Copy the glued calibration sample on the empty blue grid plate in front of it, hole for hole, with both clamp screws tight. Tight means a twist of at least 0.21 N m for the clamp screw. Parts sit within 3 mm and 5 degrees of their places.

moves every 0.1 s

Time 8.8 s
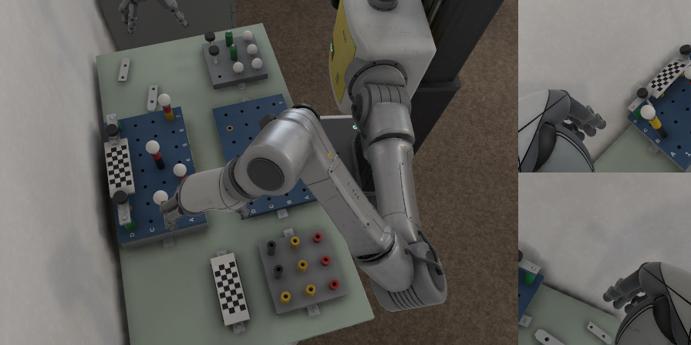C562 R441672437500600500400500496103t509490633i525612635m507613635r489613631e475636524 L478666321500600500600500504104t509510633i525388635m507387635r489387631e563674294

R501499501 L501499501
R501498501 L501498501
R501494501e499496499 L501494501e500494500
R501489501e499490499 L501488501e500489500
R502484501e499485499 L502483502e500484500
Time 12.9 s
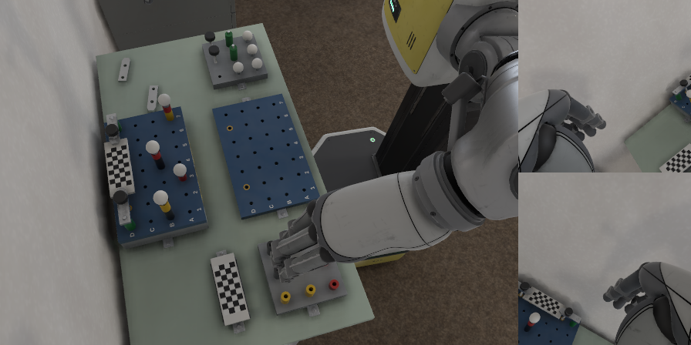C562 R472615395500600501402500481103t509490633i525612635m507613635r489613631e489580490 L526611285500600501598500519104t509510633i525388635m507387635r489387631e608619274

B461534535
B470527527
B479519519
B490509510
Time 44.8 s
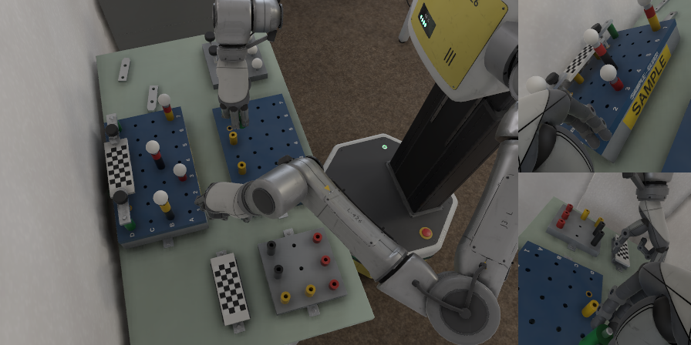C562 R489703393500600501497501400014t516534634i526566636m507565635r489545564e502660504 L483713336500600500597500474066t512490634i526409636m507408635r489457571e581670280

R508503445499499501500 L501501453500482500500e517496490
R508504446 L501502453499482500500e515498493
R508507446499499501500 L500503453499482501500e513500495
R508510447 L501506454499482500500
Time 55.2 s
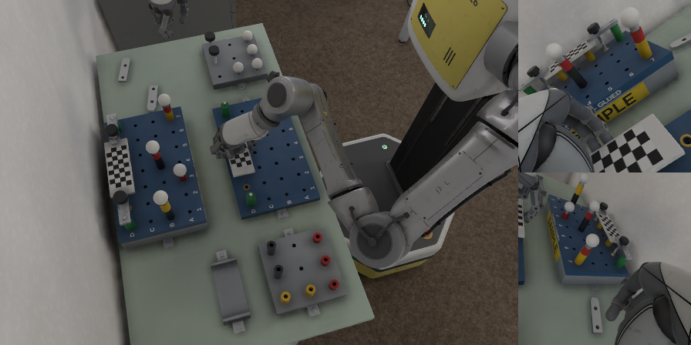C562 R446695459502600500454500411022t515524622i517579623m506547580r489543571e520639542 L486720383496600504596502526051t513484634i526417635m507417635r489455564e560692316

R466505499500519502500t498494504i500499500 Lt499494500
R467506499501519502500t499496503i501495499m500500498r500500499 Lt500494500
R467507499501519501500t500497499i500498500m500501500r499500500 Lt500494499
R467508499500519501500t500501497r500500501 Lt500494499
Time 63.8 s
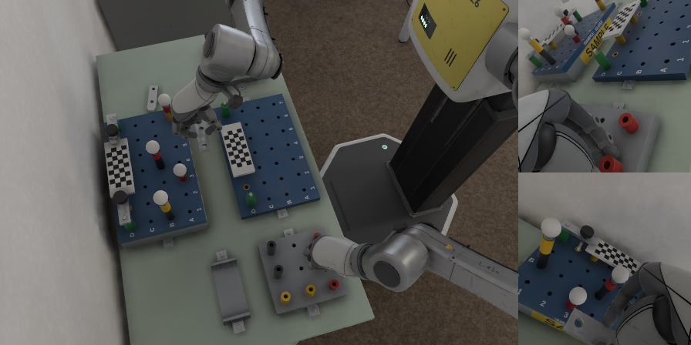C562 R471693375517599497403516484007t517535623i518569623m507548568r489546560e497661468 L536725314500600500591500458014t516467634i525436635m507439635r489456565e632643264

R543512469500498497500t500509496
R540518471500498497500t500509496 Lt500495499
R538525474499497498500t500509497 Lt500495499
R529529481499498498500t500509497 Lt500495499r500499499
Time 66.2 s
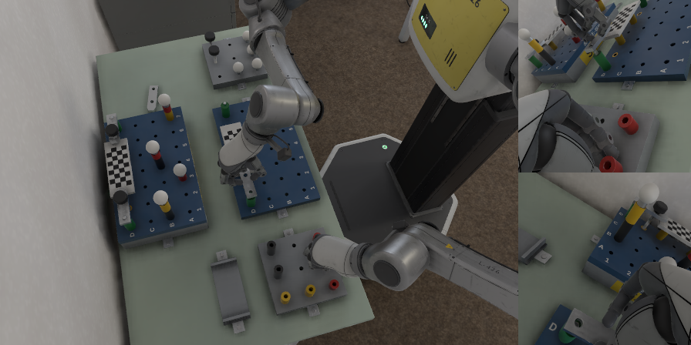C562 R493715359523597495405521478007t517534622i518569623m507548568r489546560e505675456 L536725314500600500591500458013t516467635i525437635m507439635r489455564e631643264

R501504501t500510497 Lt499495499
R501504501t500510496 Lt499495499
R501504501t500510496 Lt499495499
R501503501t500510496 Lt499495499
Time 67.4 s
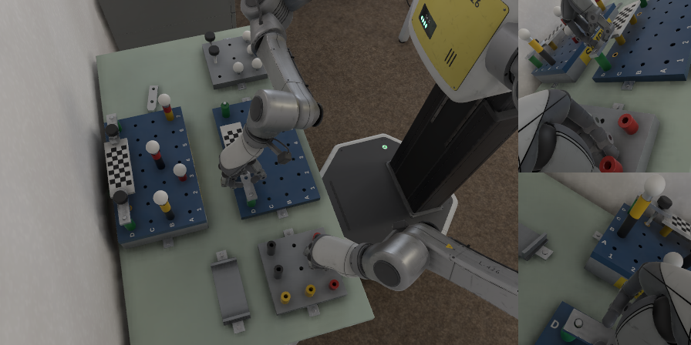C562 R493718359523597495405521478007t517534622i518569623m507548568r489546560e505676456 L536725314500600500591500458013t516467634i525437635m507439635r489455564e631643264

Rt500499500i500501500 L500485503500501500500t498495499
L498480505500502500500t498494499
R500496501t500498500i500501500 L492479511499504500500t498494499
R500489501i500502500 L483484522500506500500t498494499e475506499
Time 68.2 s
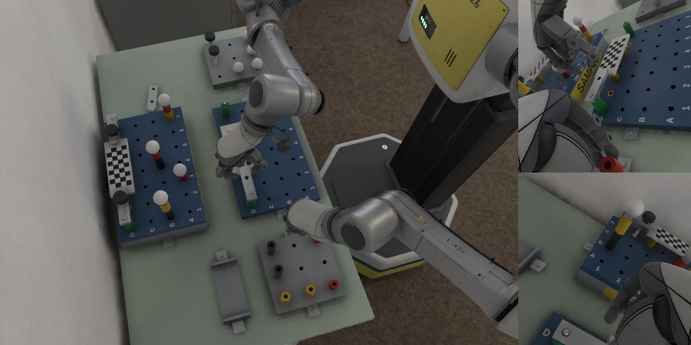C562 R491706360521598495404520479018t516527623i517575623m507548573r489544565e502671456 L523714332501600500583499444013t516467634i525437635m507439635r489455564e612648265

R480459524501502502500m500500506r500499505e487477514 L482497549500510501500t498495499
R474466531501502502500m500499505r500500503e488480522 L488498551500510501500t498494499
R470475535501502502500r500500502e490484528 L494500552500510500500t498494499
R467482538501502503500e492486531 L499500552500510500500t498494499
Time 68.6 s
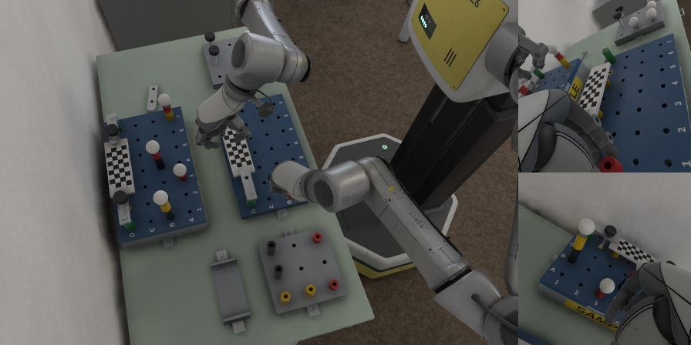C562 R480692372518598495403517483019t516526622i517575623m507547580r489543570e497663466 L517714354501600500573499432013t516467635i525437635m507439635r489455564e594660271

R466487539501502503500 L504501551500510500500t498495499
R466492541501503503500 L508502550501510500500t498495498
R466496541501503502500 L509505546501509501500t498494498
R465499541501502502500 L510509538500508500500t498494498
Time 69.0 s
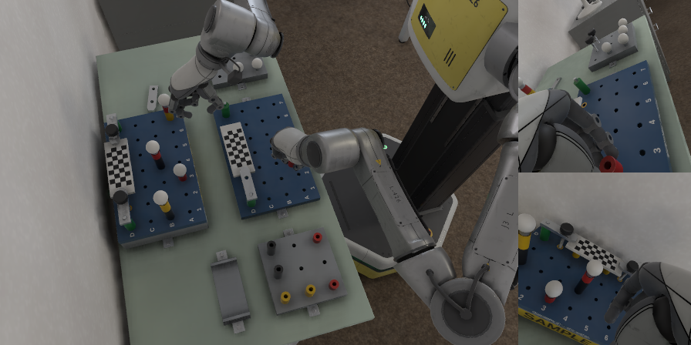C562 R465688389514599496402513486019t516526622i517575623m507547580r489543571e496659480 L519715374500600500563500422013t516467634i525437635m507439635r489455564e581670280

R465501540501502503500 L508511527500506500500t498495499
R466504540501502503500e503494530 L504513514500504500500t498495499
R466506540501502503500 L502512506t498495499
R466509539501503503500 L501506501t498494499
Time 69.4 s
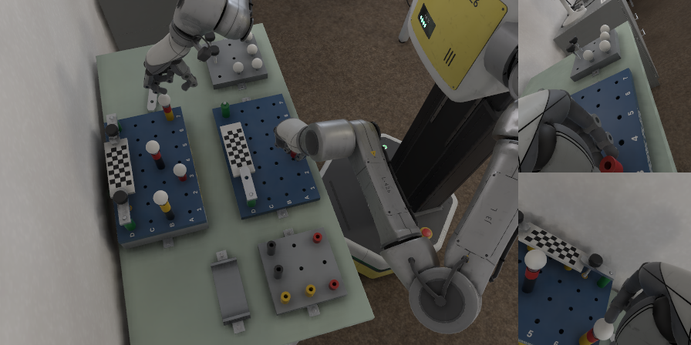C562 R449690406510599497401510489019t516526622i517575623m507547580r489543571e498657494 L521721382501600500557499418013t516467634i525437635m507439635r489455564e578675285

R467513538501503503500 Lt498494499
R468518538501502504500 Lt498494499
R470523535501502504500 Lt498495498
R473531532501503503500e508509512 Lt498495498
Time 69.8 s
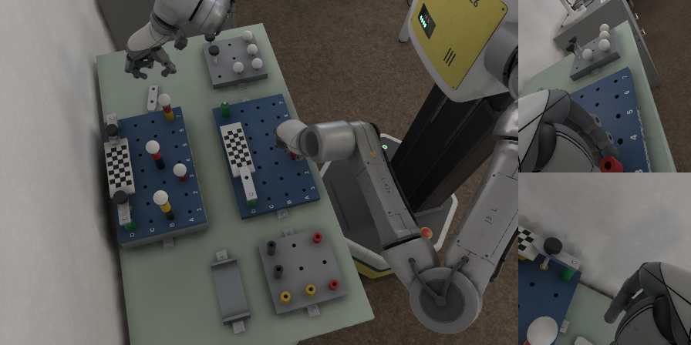C562 R435698423506600499400506493019t516526622i517575623m507547580r489543571e501659503 L521721382501600500558499418013t516467635i525437635m507439635r489455564e578676285

R477537527501503503500e508512508 Lt498495498
R483542521501502504500e509518504 Lt498494499
R489543514501502504500e509521499 Lt498495499
R495539508 Lt498495499
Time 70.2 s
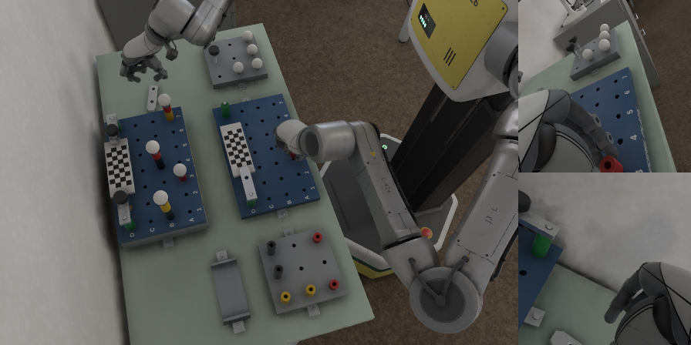C562 R426715432502600500400502496019t516526622i517575623m507547580r489543571e504665505 L521721382501600500558499418013t516467634i525437635m507439635r489455564e579675285

R499533503500501502500 Lt498494499
R501525500500501502500 Lt498494499
R501516500 Lt498494498
Lt498495498
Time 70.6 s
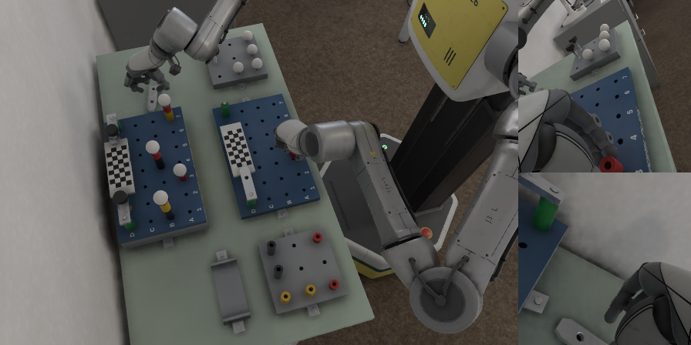C562 R425726433501600500400501498019t516526622i517575623m507547580r489543571e507671504 L521721382501600500558499418013t516467635i525437635m507439635r489455564e579675285

R502501500 Lt498495498
Lt498495499
R501499500 Lt498495499
Lt498494499
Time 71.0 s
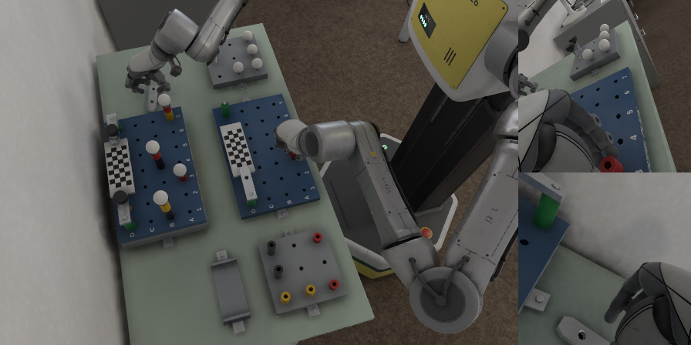C562 R425727433500600500400500498019t516526622i517575623m507547580r489543571e507671504 L521721382501600500558499418013t516467634i525437635m507440635r489455564e579675285

Lt498494499
R501499498 Lt498494499
L501499499t498495498
Lt498495498
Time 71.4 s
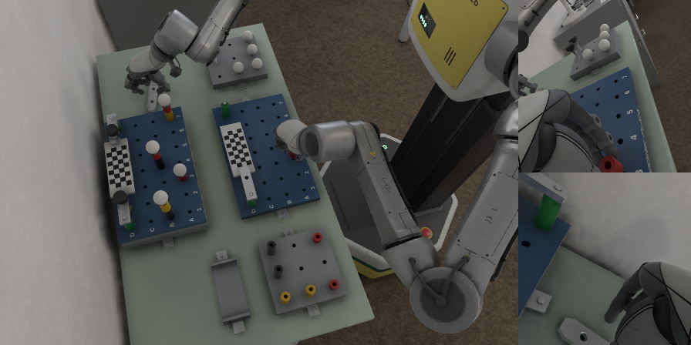C562 R425727433500600500400500498019t516526622i517575623m507547580r489543571e507672503 L521721382501600500558499418013t516467634i525437635m507439635r489455564e579675285

Lt498495498
Lt498494499
L501500501t498494499
R501502500 L501501501t498494499
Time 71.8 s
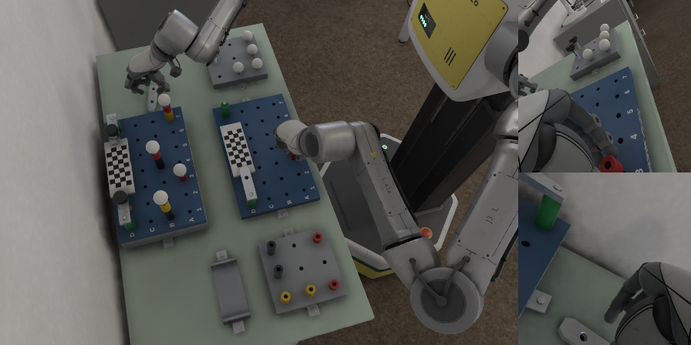C562 R425727433500600500400500498019t516526622i517575623m507547580r489543571e507672503 L521721382501600500558499418013t516467634i525437635m507440635r489455564e579675285

R501506500 L501503501t498495499
R501511500 L501503501t498495499
R501512501 L501503501t498494498
R501511501 L501504501t498494498
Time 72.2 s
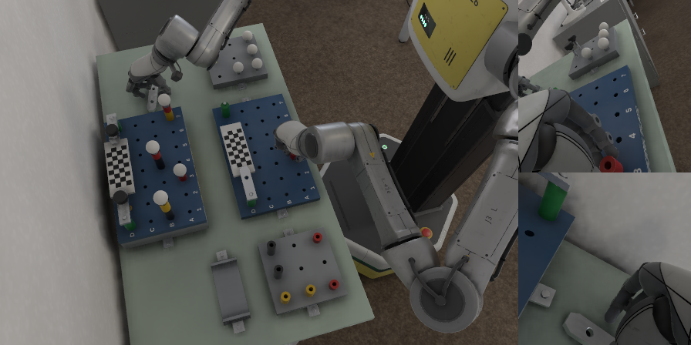C562 R425731433501600500400501498019t516526622i517575623m507547580r489543571e508674502 L521723382501600500558499418013t516467634i525437635m507440635r489455564e579676285

R501508500 L501505500t498495498
R501505500 L501503500t498495499
R501502500 Lt498495499
R501502500t500501500 Lt498494499
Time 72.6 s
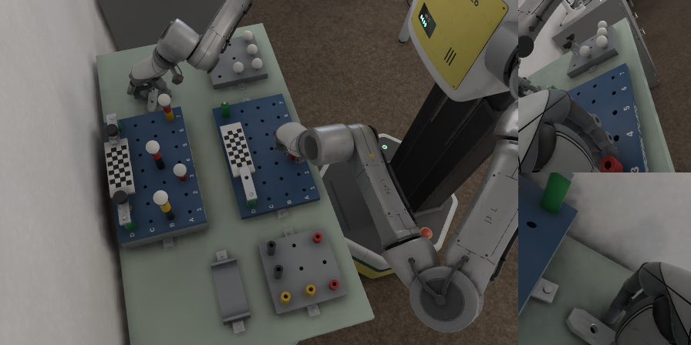C562 R425734433500600500400500498019t516526622i517575623m507547580r489543571e508675502 L521724382501600500558499418013t516467634i525437635m507440635r489455564e579677286

Lt498494499m500503499
Rt500501500i500500501 Lt498494498
Rt500502500 Lt498494498
Rt501505500i500496501 Lt498495499
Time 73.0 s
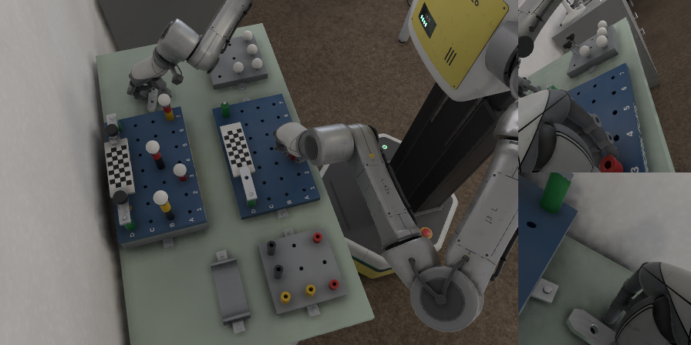C562 R425734433500600500400500498018t516526622i517575623m507547580r489543571e508675502 L521724382501600500558499418013t516467634i525437635m507439635r489455564e579677286

Rt501505500 Lt498495499
R502503500t501505500i501496501 Lt498495499
Rt501505500i501495500 Lt498494498
Rt501505500 Lt498494498
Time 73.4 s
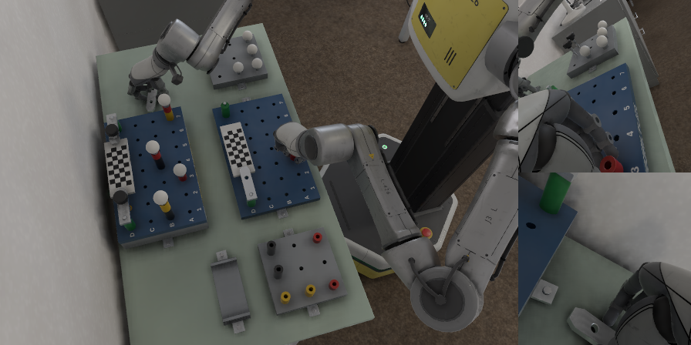C562 R425734433500600500400500498010t517532622i518571623m507547580r489543571e508675501 L521724382501600500558499418013t516467634i525437635m507439635r489455564e579677286

Rt500501500i499500500 Lt498495499
Rt500503499i500497499 Lt498495499
Rt500506498i501494498m500500497r500500497 Lt498495499
R502502501t500508497i501491497 L501500500t498494499
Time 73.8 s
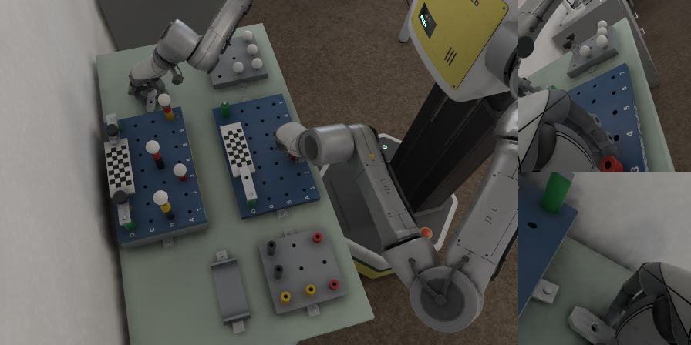C562 R425734432500600500400500498008t517534622i518570623m507547579r489543570e508675501 L521724382501600500558499418013t516467634i525437635m507439635r489455564e579677286

R502499501t500508498i501492498m500500496r500500497 L501502500t498494498
R502495501t500507498m500500497r500500497 L500504500t498495498
R502489501t500508498m500500497r500500497 L500504500t498495498
R501484500t500508498m500500497r500500497e495490502 L501503500t498496499
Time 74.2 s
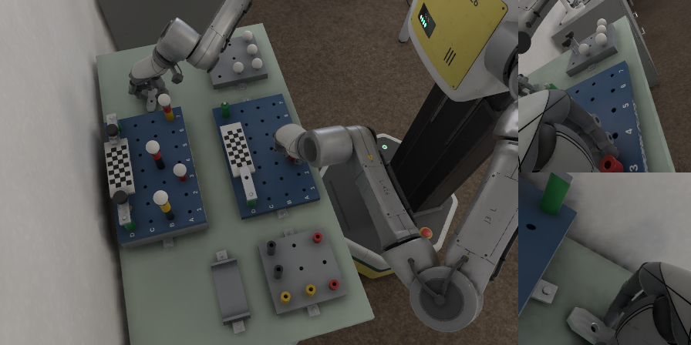C562 R425732433500600500400500498007t517534622i518569623m507547574r489543566e508674502 L521726382501600500558499418013t516467634i525437635m507439635r489455564e580678286

R504477499499499499500 L501501501500502501500t499498500i500501500m500501500
R507469498499498498500t500508498m500500497r500501497 L501499500500503501500t500500501i500499500m500499500
R516464493499497496500t500507497m500500497 L501499500t500501500
R526463488499496495500t500507497m500500497r500501498 L501499500500499500500i500499500m500499500
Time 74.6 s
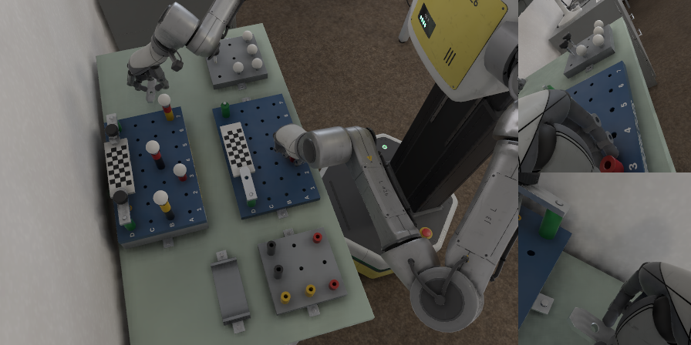C562 R428721431503600499400503495007t517534622i518569623m507547571r489544562e506669506 L521726382500600500555500417015t515469635i526436635m507438635r489455564e580677286

R535467484499496495500t500507497m500501498r500501498 L501492501i500499500m500499500
R541474481499496495500t500507498m500501498r500501499e497492502 L502484500500498500500t500502500i500497500m500497500
R545481480499496495500t500507498m500501499r500502499e498495501 L502475492t499506500i500492500m500492500r500501502
R547487479499496495500t500507498m500501499e499500498 L502470482500500500500t499506500i500491500m500488500r500501504
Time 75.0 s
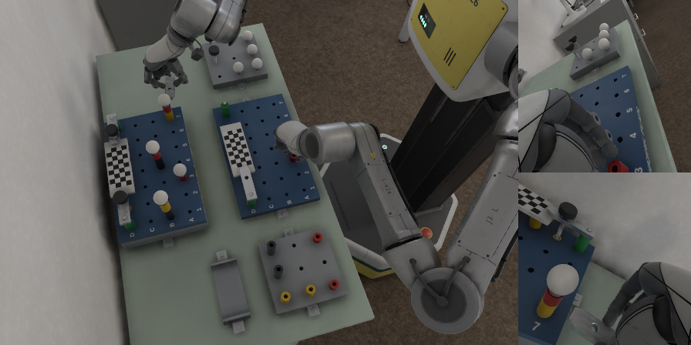C562 R443710425508600498401508490008t517534622i518569623m507548568r489545561e506665508 L521722382500600500557500418019t515470634i526433635m507436635r489455564e579674284

R548491478499496494500t500508498i501492497e499503494 L503472467500501500500r500501505
R549494478499496494500t500508498e499505491 L504478455500502500500t500501500r500501504
R549497478500496495500t500508498 L504483447t500499500r500501503
R547500479500496495500t500508497 L505488445500501500500t500498500
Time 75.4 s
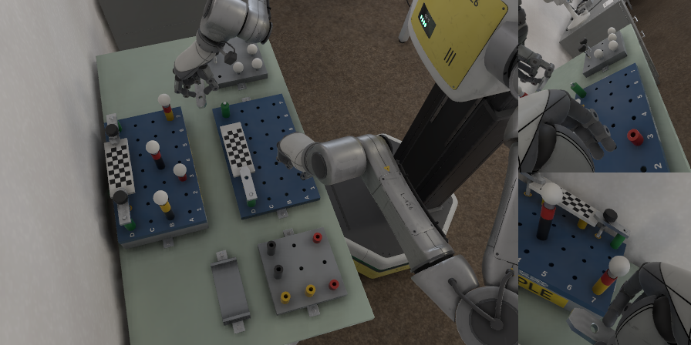C562 R466707415516599497402515483008t517534622i518569623m507549568r489547560e506668506 L522710363499600500556500417033t514475634i526425635m507425635r489457570e589657272

R539506482499497495500t500508497 L505492445500502499500r500500501
R530513487499497495500t500508497 L504495445
R518516493t500509498 L503496445500501500500
R508516497500499498500t500509498 L504497445500501500500
